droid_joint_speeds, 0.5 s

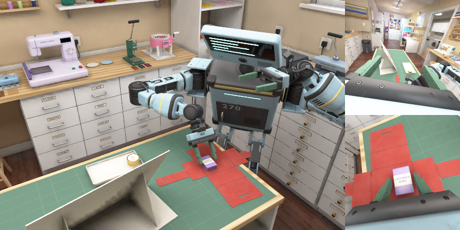R joints 121 47 -90 127 -116 58 43, 499 -80 32, 44 45 -77, 70 -71 -2, 58. L joints 123 43 -47 130 66 -54 -140, 457 44 383, 59 -80 -8, -80 -59 -8, 110. Torso joints 330. Base. Camera 1406 101 798, -80 -30 -51, -35 94 -1

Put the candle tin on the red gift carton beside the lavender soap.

[0.19, 0.27, 0.07, 0.09, 0.16, 0.20, 0.16, 0.28, 0.00, 0.00, 0.00, 0.00, 0.00, 0.00, 0.00, 0.00, -0.001, 0.000, 0.000, 0.000]
